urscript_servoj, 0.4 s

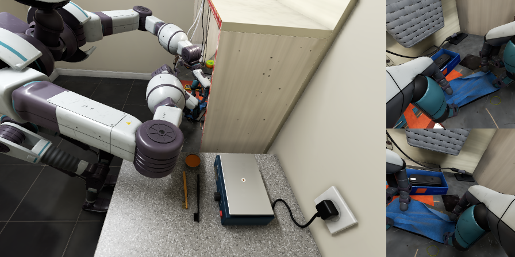R joints 114 23 -96 120 42 -101 132, 642 71 35, 10 20 -98, 85 -53 -2, 15, tips 22 36 153, 22 90 153, 9 54 92. L joints 117 64 -95 113 83 -44 26, 689 193 43, -18 -21 -96, -87 49 6, 12, tips 22 -35 153, 23 -81 154, 9 -54 93. Torso joints 323. Camera 590 -657 647, 7 71 -70, 100 -3 8
servoj([1.9962, 0.4098, -1.6758, 2.1023, 0.7390, -1.7568, 2.3044]) # right
rq_move(222) # right
set_thumb([0.022, 0.036, 0.153]) # right
set_index([0.022, 0.090, 0.153]) # right
set_middle([0.009, 0.054, 0.092]) # right
servoj([2.0395, 1.1121, -1.6593, 1.9740, 1.4490, -0.7678, 0.4526]) # left
rq_move(229) # left
set_thumb([0.022, -0.035, 0.153]) # left
set_index([0.023, -0.081, 0.154]) # left
set_middle([0.009, -0.054, 0.093]) # left
set_torso([0.323])

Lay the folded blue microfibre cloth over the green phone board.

servoj([2.0054, 0.4034, -1.6918, 2.1103, 0.7330, -1.7540, 2.3170]) # right
rq_move(255) # right
set_thumb([0.022, 0.046, 0.151]) # right
set_index([0.023, 0.078, 0.152]) # right
set_middle([0.009, 0.054, 0.085]) # right
servoj([2.0394, 1.1110, -1.6598, 1.9734, 1.4480, -0.7697, 0.4539]) # left
rq_move(249) # left
set_thumb([0.022, -0.043, 0.151]) # left
set_index([0.024, -0.075, 0.152]) # left
set_middle([0.009, -0.054, 0.089]) # left
